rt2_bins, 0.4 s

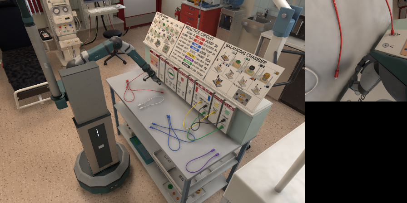R -45 -676 915, -65 -42 -64, 76 -43 -49, 6, tips 17 32 106, 19 62 107, 7 44 70. Base. Camera -1289 194 1978, 65 -41 -64, -53 -85 0

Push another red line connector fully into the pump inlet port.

0 114 129 117 107 98 87 211 128 127 128 128 128 128 128 128 131 128 128 128
